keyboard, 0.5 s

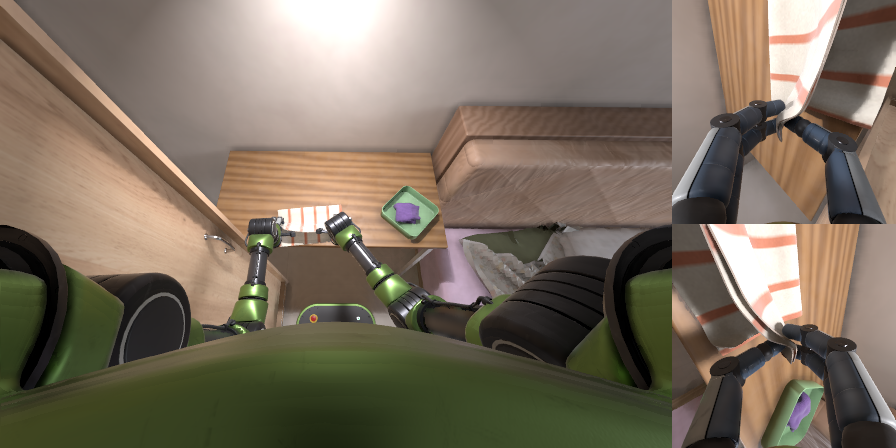R 10 920 416, 0 71 71, 0 -71 71, 0, tips 0 -6 141, 12 7 144, -12 6 144. L -237 917 403, 0 71 71, 0 71 -71, 0, tips 0 5 141, 12 -7 144, -12 -7 144. Base. Head 0 66. Camera 1789, 0 91 41, 100 0 0

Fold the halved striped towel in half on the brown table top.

R> a1 r28 w26 L> r28 w30
